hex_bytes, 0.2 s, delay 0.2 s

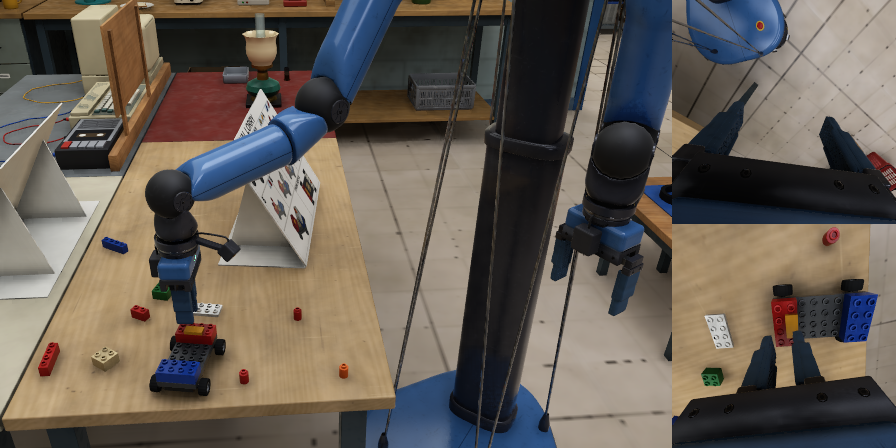R -251 650 850, 0 100 0, 1 0 -100, 23. L 384 538 767, 0 100 0, 55 0 -84, 94. Base. Camera 737, 0 49 87, 100 -1 0

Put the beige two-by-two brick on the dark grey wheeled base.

7106377E87F78044FB7C6800800800800800800000800800800
